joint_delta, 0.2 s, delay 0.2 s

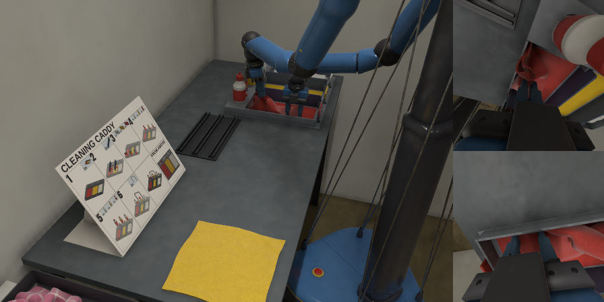R joints -41 17 65 0 -82 -89, 416 81 852, 0 0 -100, 76 65 0, 39. L joints -1 20 73 11 -100 55, 528 166 926, -13 -18 -98, 79 -61 1, 8. Torso joints 831. Base. Camera -764 1094 1708, 71 -42 -56, -51 -86 0

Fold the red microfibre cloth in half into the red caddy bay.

R500504484500513500501 L500500499500500500500 B500500500
